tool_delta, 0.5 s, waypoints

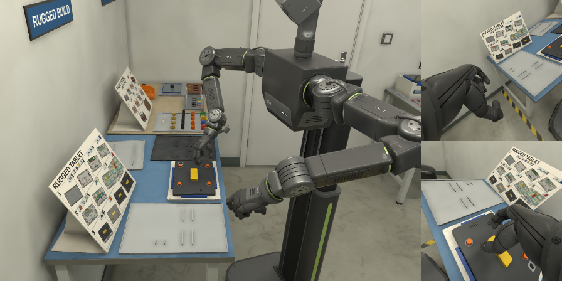R 0 754 1261, 16 95 -27, -85 0 -52, 39, tips 13 13 105, 20 65 105, 5 65 105, -8 33 55, -18 33 49. L 109 569 708, 4 95 31, 99 0 -12, 26, tips 13 -13 90, 13 -66 92, 6 -36 62, -8 -34 55, -18 -32 50. Base. Camera 875, 1 46 89, 100 -3 0

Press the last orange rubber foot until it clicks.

R493501486500500501501t500499500i500501500m500500500r500500500l500500500 L500500500500499500499i500501500m500500500r500499499l499499499 B500500500
